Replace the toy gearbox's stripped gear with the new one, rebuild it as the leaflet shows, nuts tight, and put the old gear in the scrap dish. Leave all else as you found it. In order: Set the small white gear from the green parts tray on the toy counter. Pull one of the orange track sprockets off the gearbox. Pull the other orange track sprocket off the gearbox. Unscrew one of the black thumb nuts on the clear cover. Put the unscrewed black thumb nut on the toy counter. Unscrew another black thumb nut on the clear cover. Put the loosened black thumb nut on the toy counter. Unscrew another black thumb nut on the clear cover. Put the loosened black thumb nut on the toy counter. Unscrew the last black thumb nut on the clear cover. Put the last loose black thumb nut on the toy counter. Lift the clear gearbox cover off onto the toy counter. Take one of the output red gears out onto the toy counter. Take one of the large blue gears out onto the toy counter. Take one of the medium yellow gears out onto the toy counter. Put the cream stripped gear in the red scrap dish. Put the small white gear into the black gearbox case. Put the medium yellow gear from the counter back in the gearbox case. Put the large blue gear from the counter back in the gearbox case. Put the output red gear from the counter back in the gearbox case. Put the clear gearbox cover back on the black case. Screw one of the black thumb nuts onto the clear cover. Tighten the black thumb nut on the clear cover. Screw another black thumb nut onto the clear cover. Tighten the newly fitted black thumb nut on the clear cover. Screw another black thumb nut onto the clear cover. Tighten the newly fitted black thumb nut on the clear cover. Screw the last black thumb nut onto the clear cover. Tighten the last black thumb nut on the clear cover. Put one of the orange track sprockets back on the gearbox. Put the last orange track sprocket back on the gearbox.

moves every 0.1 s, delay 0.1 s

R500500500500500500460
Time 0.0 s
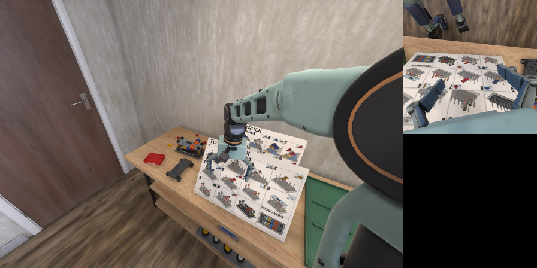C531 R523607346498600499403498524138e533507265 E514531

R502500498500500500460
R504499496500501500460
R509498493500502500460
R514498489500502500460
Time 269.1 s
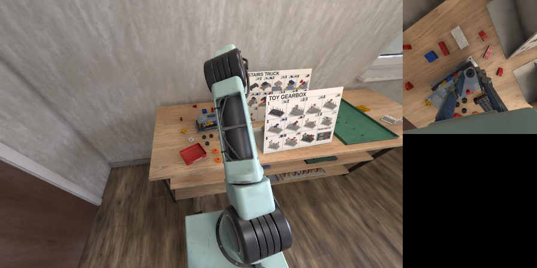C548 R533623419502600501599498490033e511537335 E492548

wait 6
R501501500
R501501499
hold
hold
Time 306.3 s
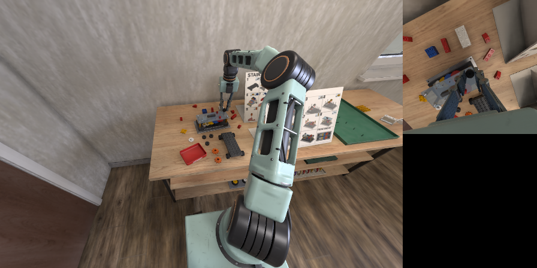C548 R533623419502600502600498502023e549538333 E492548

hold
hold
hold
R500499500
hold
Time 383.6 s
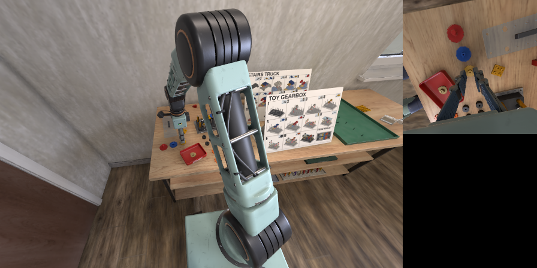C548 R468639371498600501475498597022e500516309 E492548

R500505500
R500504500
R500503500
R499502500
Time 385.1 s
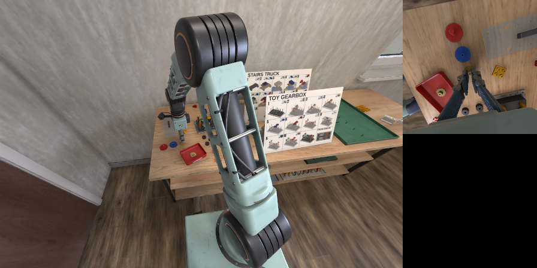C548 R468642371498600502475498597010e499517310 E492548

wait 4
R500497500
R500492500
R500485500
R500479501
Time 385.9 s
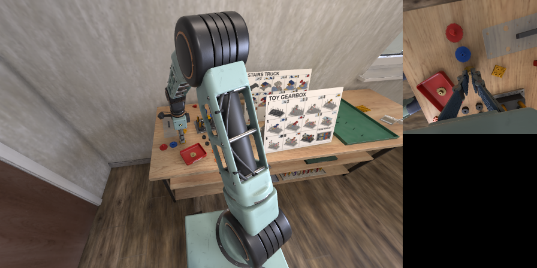C548 R468640371498600502475498597010e499516310 E492548

R503473505
R507470510499499500500
R511471516499498500500
R516474520500498500500
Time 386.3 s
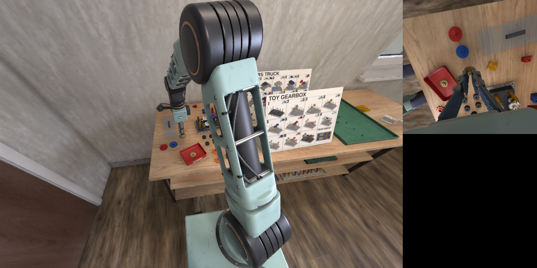C548 R470629374497600502474498597010e502513306 E492548

R524481521500498499500
R532486521500498499500
R535492520500498500500
R536494521500498500500
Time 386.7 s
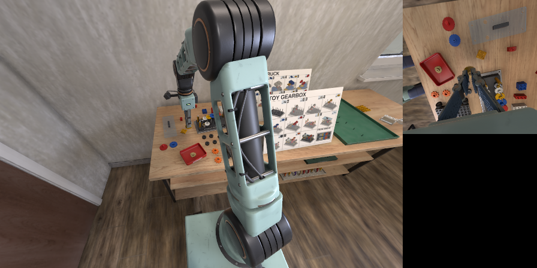C548 R480620383498600501471498596010e507513308 E492548

R537496521
R537497521500499500500
R535498519
R532499518
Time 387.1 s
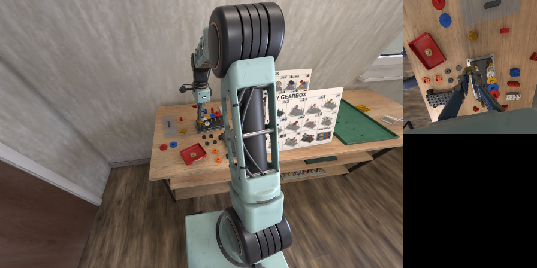C548 R496618392498600501469499595010e512515312 E492548

R525501515
R520501512
R514502508501500499500
R507502505
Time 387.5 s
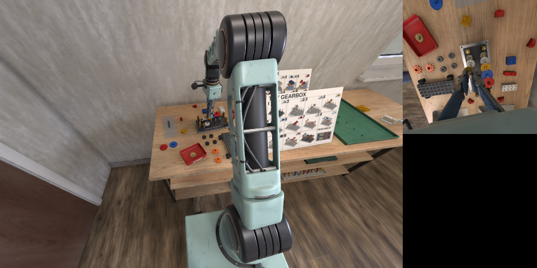C548 R508618398498600501469499595010e516518317 E492548

R502502502
R501503501
R500505500
R499506500
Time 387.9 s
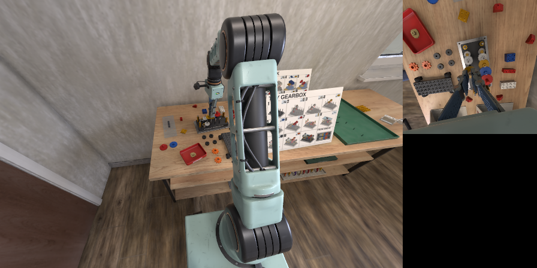C548 R510619400498600501469498595010e516518318 E492548

R499507500
R499507500
R500506500
R500504499
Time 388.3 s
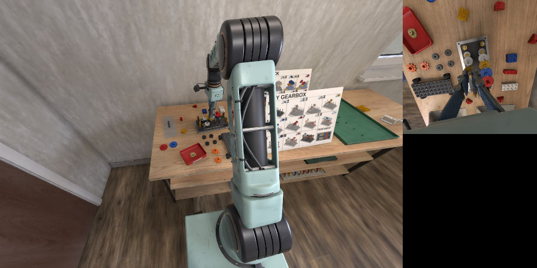C548 R510622400498600501469498595010e516519319 E492548

hold
hold
hold
hold
hold
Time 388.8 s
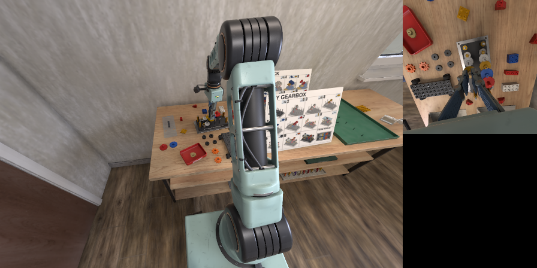C548 R510623400498600501469498595010e516519319 E492548

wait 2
R500501501
hold
R500502500
R500502500
R500502500
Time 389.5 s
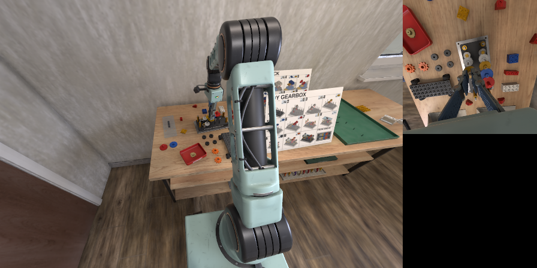C548 R510623400498600501469498595010e516519319 E492548

R500502500
R500501500
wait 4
R500501500
R500502500
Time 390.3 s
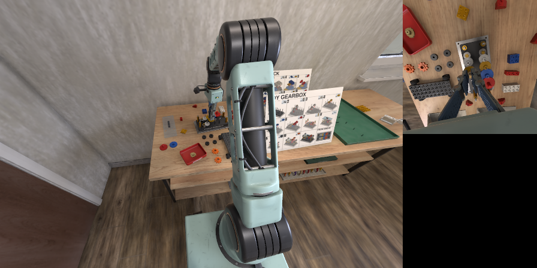C548 R510624400498600501469498595010e516520319 E492548

R500504500
R501505500
R500506500
R500506500
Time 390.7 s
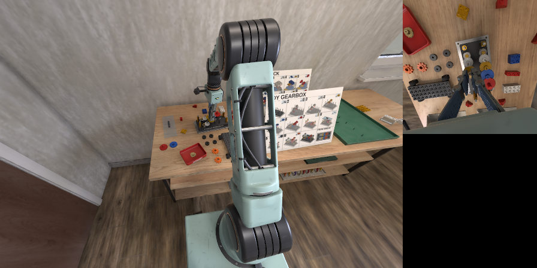C548 R510625400498600501469498595010e516520320 E492548

R500506500
R500507500
R500507500
R500505500
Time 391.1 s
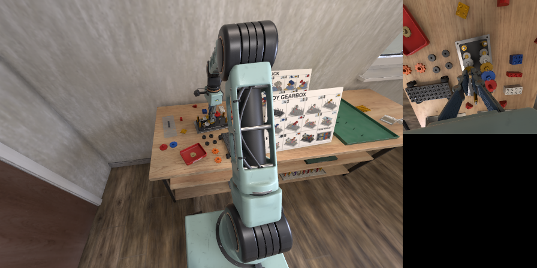C548 R510628400498600501469498595010e516521321 E492548

R500504500
hold
R500501500
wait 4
R500501500500500500514
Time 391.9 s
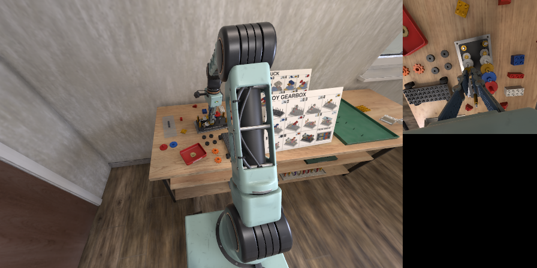C548 R510630400498600501469498595010e516521321 E492548

R500501500500500500512
hold
hold
hold
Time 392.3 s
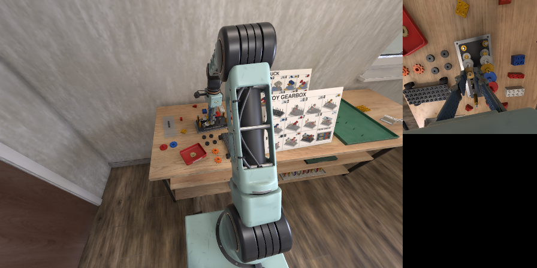C548 R510630400498600501469498595022e516521321 E492548

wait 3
R500497500
R500492500
R500486501
R499481500
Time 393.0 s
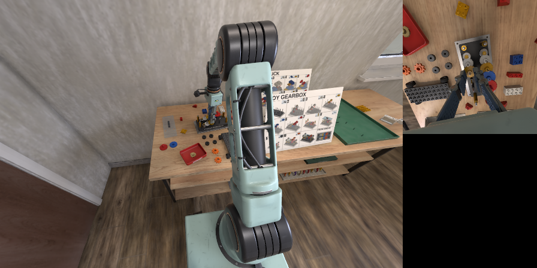C548 R510628400498600502469498595022e516521321 E492548

R493480494500502500500
R485481488500504500500
R476488483499504500500
R470495480499503500500
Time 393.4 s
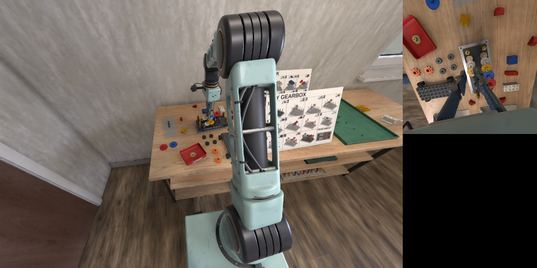C548 R506619397498600502472498596022e515517316 E492548

R466500478500502500500
R467502478
R467505478
R467506479
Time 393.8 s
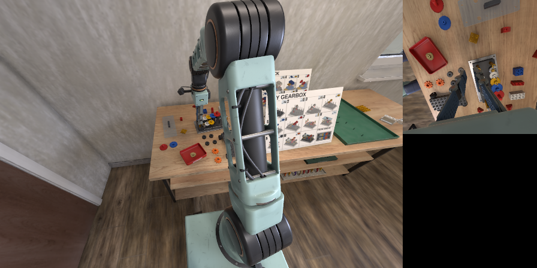C548 R491619387498600502475498597022e510514310 E492548

R466507479e493498493
R466508480
R466510481
R465511480
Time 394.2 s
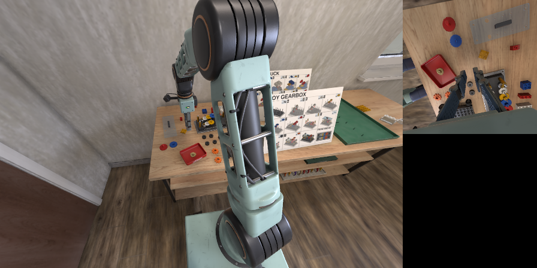C548 R476623378498600502475498597022e506512306 E492548

R466512480
R467513481
R471517484
R475520488
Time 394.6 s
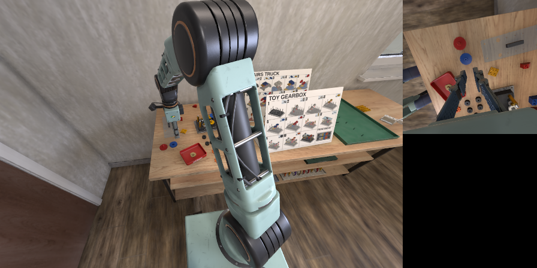C548 R461628370499600502475498597022e500513304 E492548

R484521493
R494519498
R500515500
R501509501
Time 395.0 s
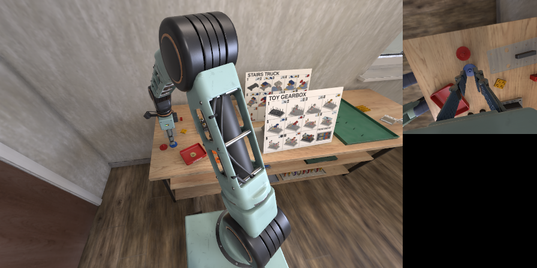C548 R455637367499600502475498597022e495517307 E492548

R501505501
R501504500
R500505500
R500505500
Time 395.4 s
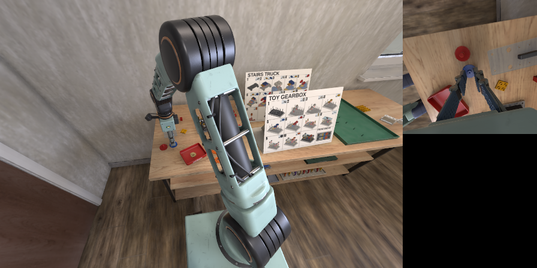C548 R456640367498600502475498597022e494518308 E492548

R500505501
R501503500
hold
R500500500
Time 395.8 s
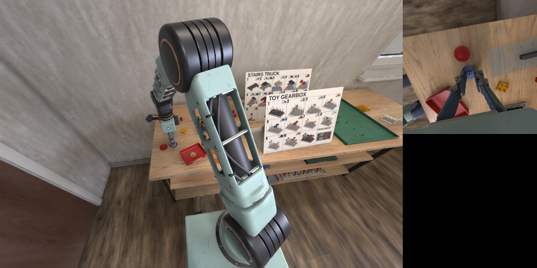C548 R456642367498600502475498597022e494518309 E492548

hold
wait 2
R500500500500500500478
hold
hold
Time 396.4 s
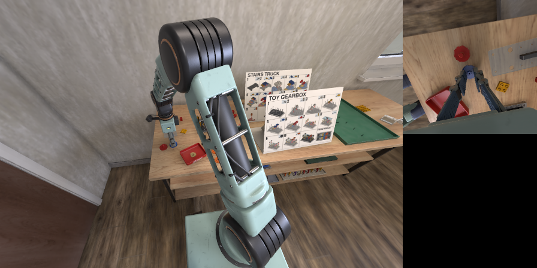C548 R456642367498600502475498597016e494518309 E492548

hold
hold
hold
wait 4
R500497500
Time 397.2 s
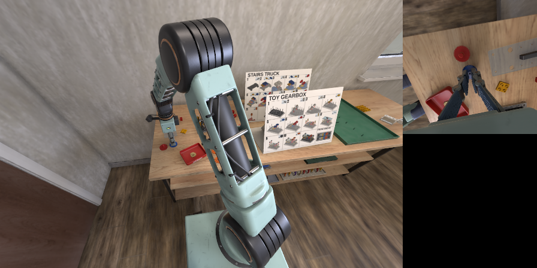C548 R456642367498600502475498597010e494518309 E492548

R500493500
R499486499
R500480500
R506475504
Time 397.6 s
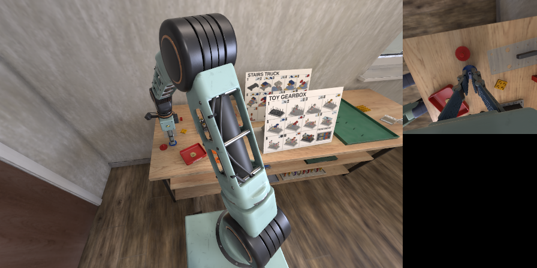C548 R456637367498600502475498597010e494517307 E492548

R513473509
R520476516
R526479521
R529484522
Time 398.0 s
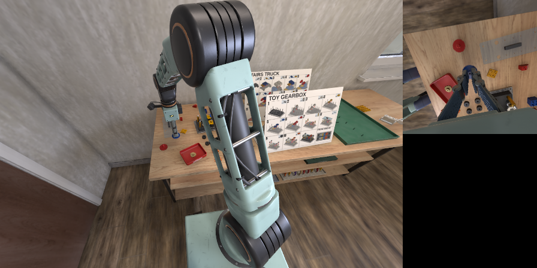C548 R462626372498600502475498597010e499514305 E492548

R531487521500499500500
R532490520
R534491520
R535493518
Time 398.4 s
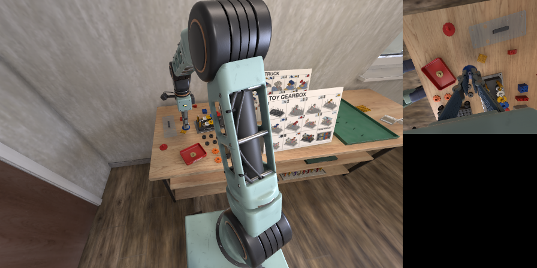C548 R476621381498600501474498596010e505513307 E492548

R536495517
R536496517
R537496518
R537497518
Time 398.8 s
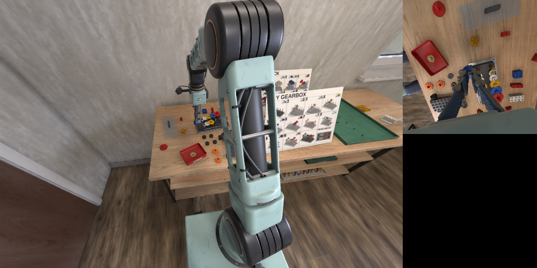C548 R492618389498600501474498596010e510514310 E492548

R536498517
R534499516
R532500517
R526501515
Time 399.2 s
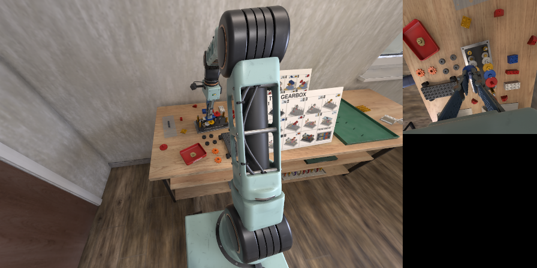C548 R508617396498600501474498596010e515516314 E492548

R520501512
R513501509
R508501506
R504503502
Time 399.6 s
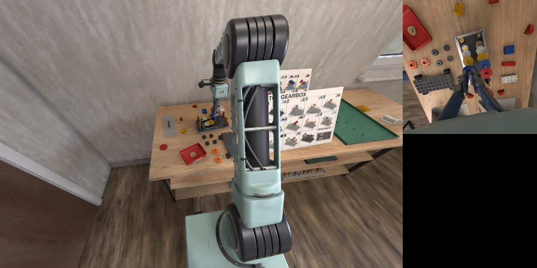C548 R516618401498600501474498596010e518519318 E492548

R502503501
R500505500500499500500
R500506500
R500507500
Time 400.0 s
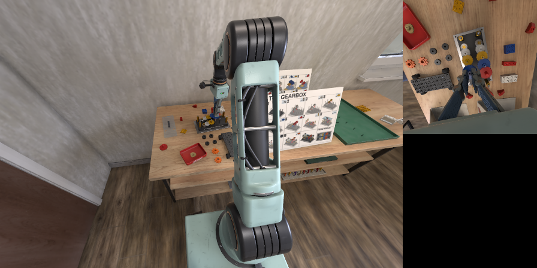C548 R517620402498600501473498596010e518519319 E492548

R500506500
R500505499
R499503499
R499501500
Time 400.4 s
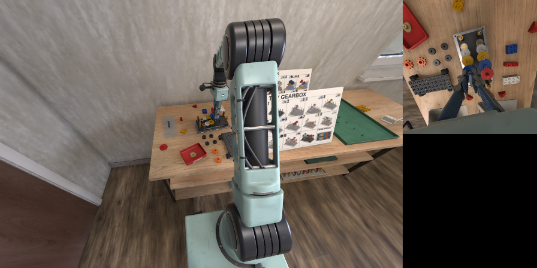C548 R517622401498600501473498596010e518520320 E492548

hold
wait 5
R501500500
R501501499
R501501499
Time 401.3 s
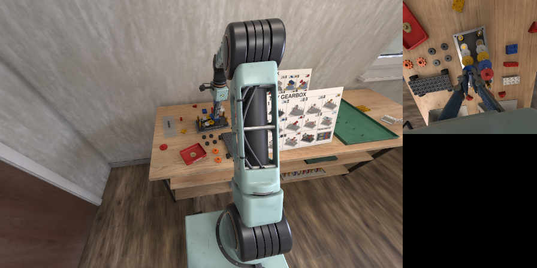C548 R517622402498600501473498596010e518520320 E492548

hold
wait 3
R500501500
R500502500
R500502500
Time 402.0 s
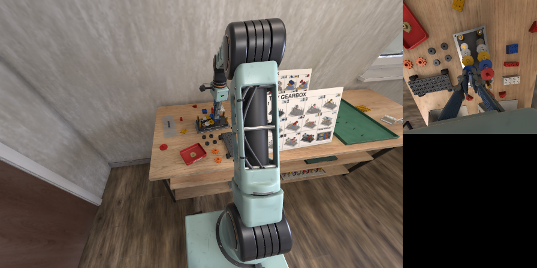C548 R517623401498600502473498596010e518520320 E492548

R500502500
R500502500
R500502500
hold
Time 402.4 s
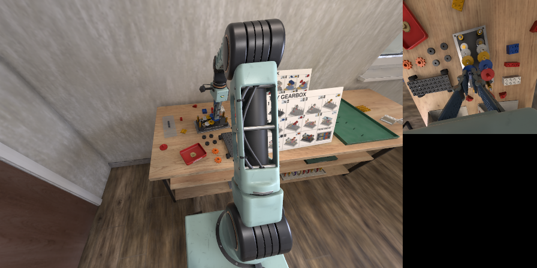C548 R517624401498600502473498596010e518520320 E492548

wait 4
R500501500
R500503500
R500504500
R500505500
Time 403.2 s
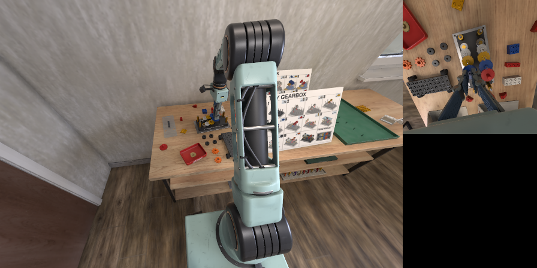C548 R517624401498600501473498596010e518520321 E492548

R500505501
R500506501
R501505500
R501505500
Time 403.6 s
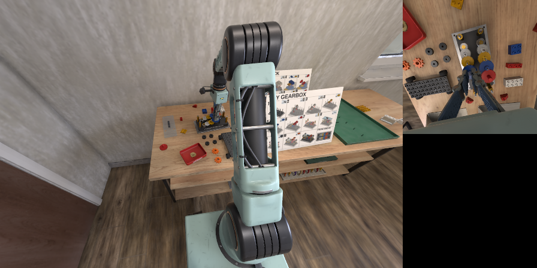C548 R517627402498600501473498596010e518521322 E492548

R501504500
hold
hold
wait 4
R501501500500500500515
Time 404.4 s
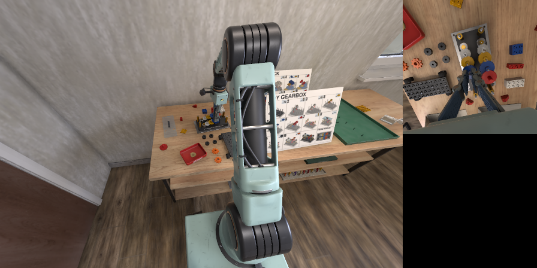C548 R517628401498600502473498596010e518521322 E492548

R501501500500500500512
hold
hold
hold
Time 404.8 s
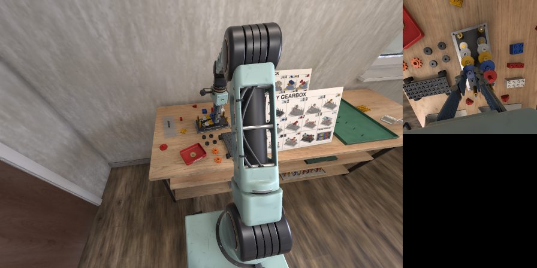C548 R517628401498600501473498596022e518522322 E492548

hold
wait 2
R500497500
R500493500
R500486500
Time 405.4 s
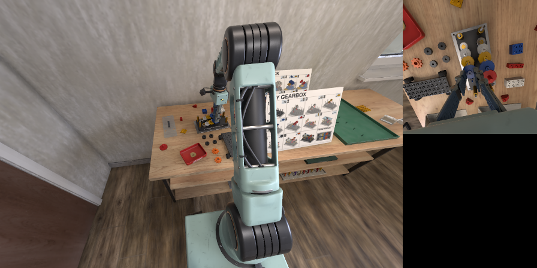C548 R517627401498600502473498596022e518521322 E492548

R498481499
R490482493500501500500
R481486486
R473491482499501500500
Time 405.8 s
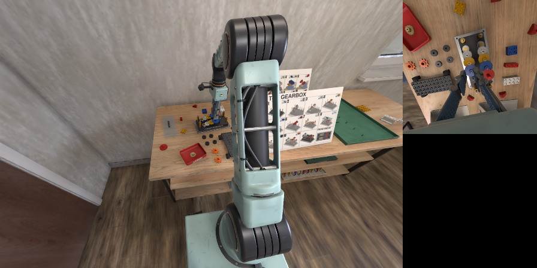C548 R514620399498600502474498596022e518519318 E492548

R468497481499501500500
R465500481
R464500480
R464501481500500500500
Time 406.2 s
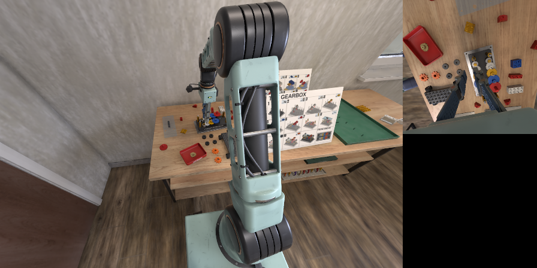C548 R500619391498600501475498597022e513515312 E492548

R465502482
R465504482e493497493
R465505481
R466506483
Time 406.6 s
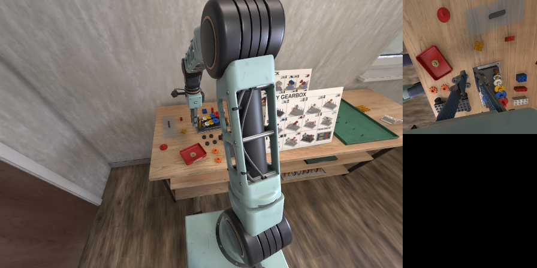C548 R484620383498600502475498597022e509513308 E492548

R465506483
R464506483
R463507482
R465508482
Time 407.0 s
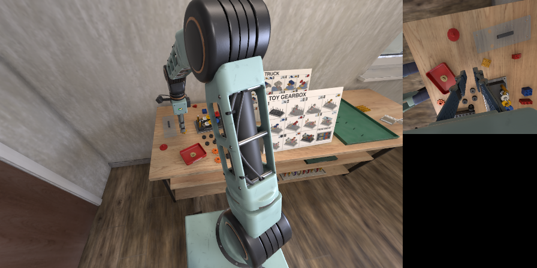C548 R468623375498600502475498597022e503513305 E492548

R466508482
R466509482
R466512483
R469515485
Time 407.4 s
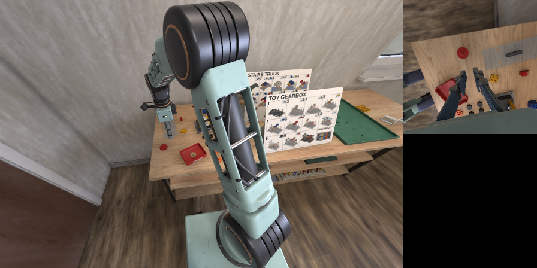C548 R453627367498600501475498597022e497514304 E492548

R474517487
R484519492
R493519497
R498515499
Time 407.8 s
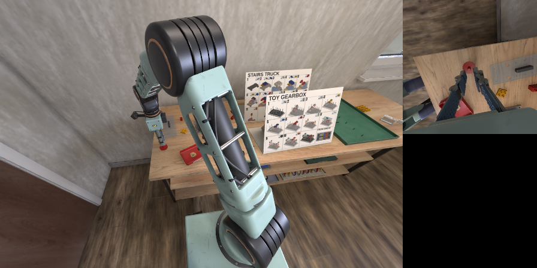C548 R443635363498600501475498597022e490517305 E492548

R499509500
R500506500
R500504500
R500504499
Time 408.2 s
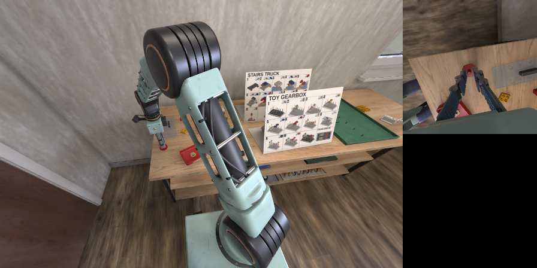C548 R443639363498600501475498597022e489519306 E492548

R500505499
R500505499
R500503500
hold
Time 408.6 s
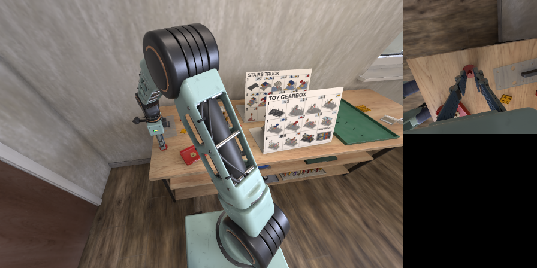C548 R443641362498600501475498597022e488520307 E492548

hold
hold
R500500500500500500478
hold
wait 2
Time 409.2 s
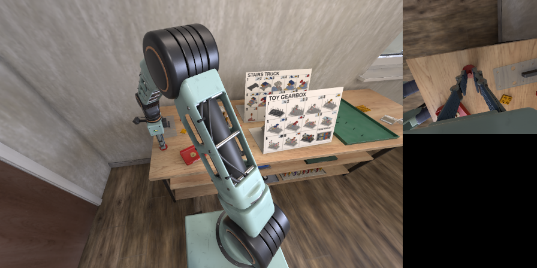C548 R443641363498600501475498597012e488520307 E492548

hold
hold
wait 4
R499496500
R499492500
